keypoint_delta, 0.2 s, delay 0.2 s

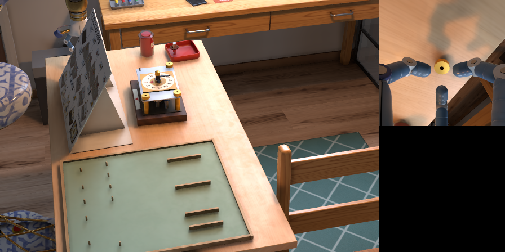R -407 1151 2011, 0 100 0, -18 0 98, 34, tips 0 -25 133, 22 12 133, -21 12 133. Base. Camera 1183, -1 59 80, 100 2 0

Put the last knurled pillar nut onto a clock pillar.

R500528500498500504500500496t500500500i500500500m500500500 B500500500
